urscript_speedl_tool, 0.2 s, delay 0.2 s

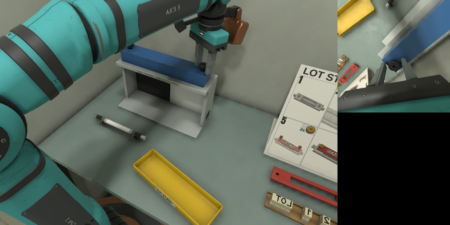R 111 379 597, -1 100 0, -51 0 86, 42. Camera 627, 1 69 72, 100 -2 0

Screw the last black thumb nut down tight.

speedl(in_tool([0.000, 0.000, 0.000, 0.00, 0.01, -1.62]), a=5)
rq_move(157)
